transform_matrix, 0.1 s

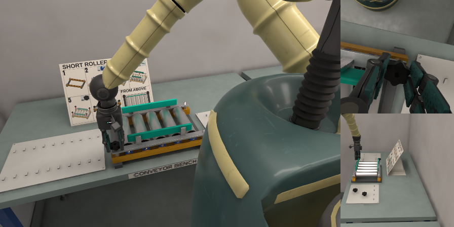R 508 293 100, 0 1 -100, 11 99 1, 36. Base. Camera -157 282 659, 79 -24 -56, -31 -95 -2
matrix: -0.994 0.109 -0.001 0.508 0.109 0.994 0.008 0.293 0.001 0.008 -1.000 0.100; gripper: 0.036
base: 0.000 0.000 0.000

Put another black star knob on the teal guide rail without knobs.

matrix: -0.881 0.473 -0.004 0.508 0.473 0.881 0.002 0.293 0.005 0.000 -1.000 0.097; gripper: 0.026
